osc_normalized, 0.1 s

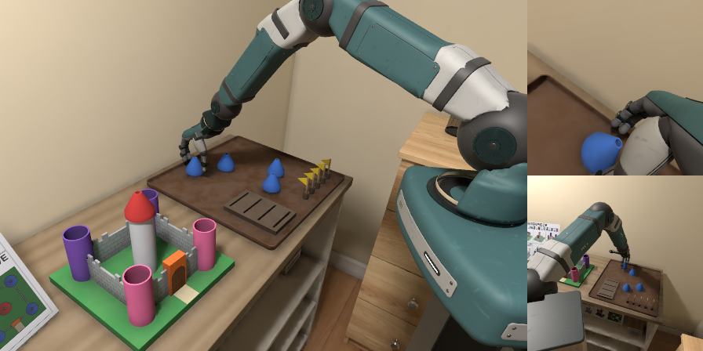R 566 -459 43, -1 -1 -100, 74 -67 0, 68, tips 15 5 125, 21 88 125, 4 88 125. Base. Camera 402 454 557, -4 -86 -51, -100 -1 9

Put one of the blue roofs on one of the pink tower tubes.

[0.003, -0.002, -0.021, 0.000, 0.000, 0.000, -0.42, 0.000, 0.000, 0.000, 0.000, 0.000, 0.000, 0.000, 0.000, 0.000, 0.000, 0.000, 0.000]
